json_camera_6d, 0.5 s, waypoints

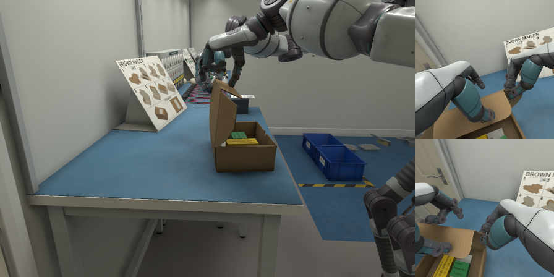R 12 -174 933, 6 96 -28, -100 7 3, 0, tips 21 44 154, 30 61 154, 5 65 155. L 26 -179 842, -20 80 57, 98 16 12, 45, tips 21 -10 153, 21 -97 155, 8 -54 93. Base. Camera 332, 0 -95 -32
{"right": {"position": [0.012, -0.174, 0.933], "rotation": [-0.051, -0.274, -0.960, -0.997, 0.071, 0.032], "gripper": 0.000, "thumb": [0.021, 0.044, 0.154], "index": [0.030, 0.061, 0.154], "middle": [0.005, 0.065, 0.155]}, "left": {"position": [0.026, -0.179, 0.842], "rotation": [-0.003, -0.578, 0.816, 0.980, 0.161, 0.118], "gripper": 0.045, "thumb": [0.021, -0.010, 0.153], "index": [0.021, -0.097, 0.155], "middle": [0.008, -0.054, 0.093]}, "base": [0.000, 0.000, 0.000]}

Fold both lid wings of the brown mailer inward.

{"right": {"position": [0.012, -0.174, 0.934], "rotation": [-0.053, -0.273, -0.961, -0.997, 0.073, 0.034], "gripper": 0.000, "thumb": [0.021, 0.042, 0.154], "index": [0.030, 0.062, 0.154], "middle": [0.005, 0.066, 0.155]}, "left": {"position": [0.019, -0.163, 0.847], "rotation": [-0.005, -0.578, 0.816, 0.967, 0.204, 0.151], "gripper": 0.032, "thumb": [0.020, -0.014, 0.153], "index": [0.021, -0.097, 0.155], "middle": [0.008, -0.055, 0.093]}, "base": [0.000, 0.000, 0.000]}
